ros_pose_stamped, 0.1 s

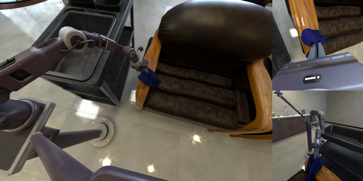R 572 -439 750, 22 -40 -89, -6 -92 40, 9. Camera 165 -449 1360, 35 7 -93, 21 -98 0
pose: {position: {x: 0.5723, y: -0.4394, z: 0.7501}, orientation: {x: 0.972, y: -0.008, z: 0.113, w: 0.205}}
gripper: {position: 0.0086}

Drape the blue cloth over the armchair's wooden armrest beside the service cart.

pose: {position: {x: 0.5723, y: -0.4046, z: 0.7265}, orientation: {x: 0.982, y: -0.009, z: 0.095, w: 0.165}}
gripper: {position: 0.0048}
